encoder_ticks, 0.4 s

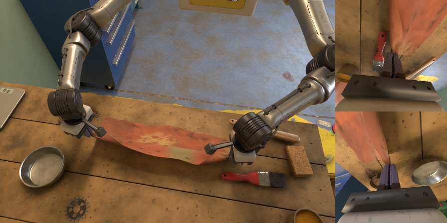R joints 62 40 -58 66 66 -93 -61, 630 -378 121, -1 1 -100, 99 -17 -1, 2. L joints 74 23 -85 71 77 -85 -32, 623 132 115, -1 0 -100, -99 -17 1, 2. Torso joints 362. Camera 943 -26 802, -55 -11 -83, -19 98 -1
2751,2508,1391,2797,2798,990,1351,2,2894,2309,1085,2854,2924,1085,1680,2,362

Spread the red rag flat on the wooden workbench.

2772,2418,1377,2606,2766,1058,1254,0,2874,2246,1086,2702,2912,1125,1586,5,361
